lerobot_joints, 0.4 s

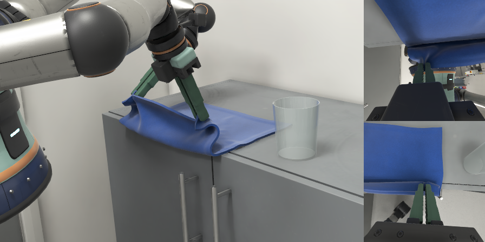R joints 97 -8 -88 81 -100 75 48, 424 178 868, 29 29 -91, 69 -72 -1, 4. L joints -40 115 19 93 150 -100 50, 278 342 870, -58 -54 -61, 69 -72 -1, 4. Torso joints 204. Camera 529 -833 1165, -13 95 -29, 99 12 -7
{"right_j1.pos": 97.0, "right_j2.pos": -8.0, "right_j3.pos": -88.4, "right_j4.pos": 81.3, "right_j5.pos": -100.4, "right_j6.pos": 74.8, "right_j7.pos": 48.0, "right_grip.pos": 5, "left_j1.pos": -39.9, "left_j2.pos": 114.6, "left_j3.pos": 18.6, "left_j4.pos": 92.6, "left_j5.pos": 150.1, "left_j6.pos": -100.4, "left_j7.pos": 49.6, "left_grip.pos": 5, "t1.pos": 204.5}

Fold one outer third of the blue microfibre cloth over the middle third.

{"right_j1.pos": 93.6, "right_j2.pos": -16.1, "right_j3.pos": -90.4, "right_j4.pos": 64.5, "right_j5.pos": -100.0, "right_j6.pos": 72.5, "right_j7.pos": 39.5, "right_grip.pos": 0, "left_j1.pos": -55.8, "left_j2.pos": 121.3, "left_j3.pos": 22.4, "left_j4.pos": 76.2, "left_j5.pos": 153.7, "left_j6.pos": -103.9, "left_j7.pos": 37.8, "left_grip.pos": 0, "t1.pos": 204.6}
